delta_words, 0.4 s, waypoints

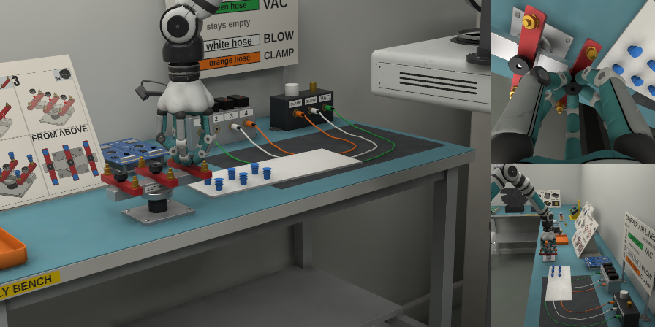R -120 418 1512, 1 100 0, 99 -1 16, 19, tips 0 -18 146, 18 -6 147, 10 14 147, -10 14 147, -17 -6 146. Camera 1399, -1 28 96, 100 3 0

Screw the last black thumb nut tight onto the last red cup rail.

R down 1 away 1 ccw 18 open 3t500498500i502499500m501501500r499501500l498499500
